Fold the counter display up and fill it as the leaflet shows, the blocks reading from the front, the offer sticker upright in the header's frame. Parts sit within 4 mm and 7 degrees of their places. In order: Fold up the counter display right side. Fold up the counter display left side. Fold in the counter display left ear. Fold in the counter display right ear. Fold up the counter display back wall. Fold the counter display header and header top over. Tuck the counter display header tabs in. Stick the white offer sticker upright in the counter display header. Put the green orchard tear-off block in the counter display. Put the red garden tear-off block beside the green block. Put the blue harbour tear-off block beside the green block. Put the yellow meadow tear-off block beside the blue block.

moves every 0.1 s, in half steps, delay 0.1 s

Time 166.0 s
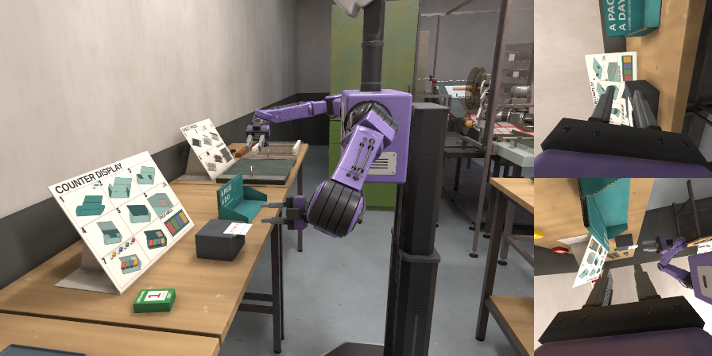C516 R480568605482546413598499479039e573531662 L489597505407509535501597476034e525559409

R508464462494498501500 L464524413531488504500
R507472468 L466522429524490504500
R505482479 L475514454515494503500
R502492489498500499504
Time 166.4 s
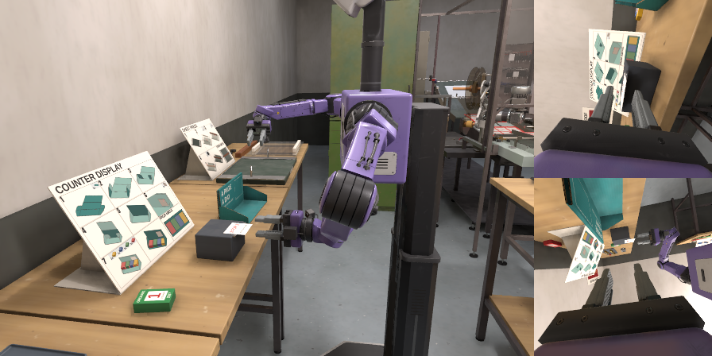C516 R482561598483544412598499481039e574530662 L484602488404500528499600498034e530553405

L496502492503498499500
R500500500500500500497
hold
hold
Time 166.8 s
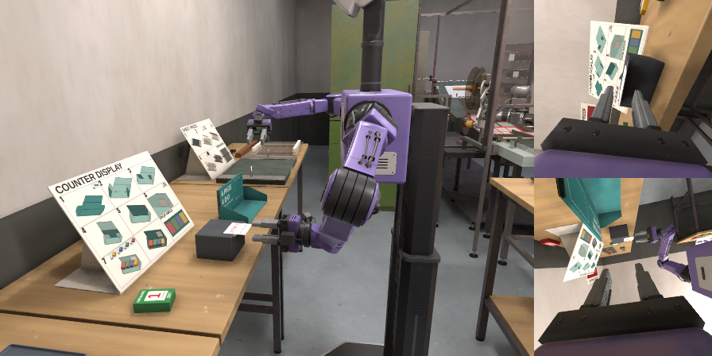C516 R482560597483543411598498481043e574530662 L482602485404498527499600501034e530552404

hold
hold
L496500502
L489498505500500500494
L481498507
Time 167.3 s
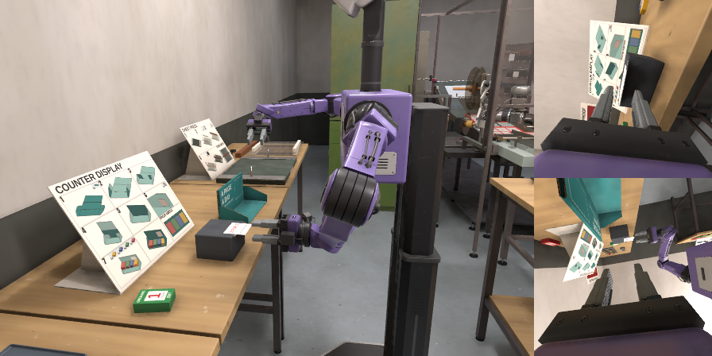C516 R482560597483543411598499481040e574530662 L482602485404499527499600501034e530552404

L474496509500500500492
L469496510
L467496509500500500494
L472496510e494506506
